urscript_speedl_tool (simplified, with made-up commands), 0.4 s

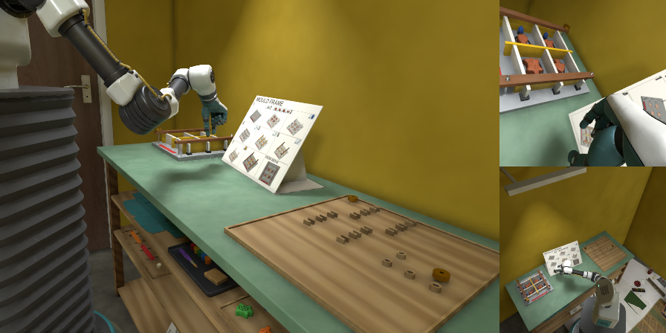R -134 211 1205, 1 100 0, 31 0 95, 22, tips 15 21 124, 15 72 125, 7 43 74, -10 40 66, -22 40 59. Base. Camera 1126, 1 27 96, 100 -5 0

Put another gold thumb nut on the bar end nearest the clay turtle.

speedl(in_tool([-0.010, -0.005, 0.000, 0.00, 0.01, 0.00]), a=5)
rq_move(197)
set_thumb([0.000, 0.000, 0.000])
set_index([0.000, 0.000, 0.000])
set_middle([0.000, 0.000, 0.000])
set_ring([0.000, 0.000, 0.000])
set_little([0.000, 0.000, 0.000])
set_base([-0.112, -0.176, -0.151])
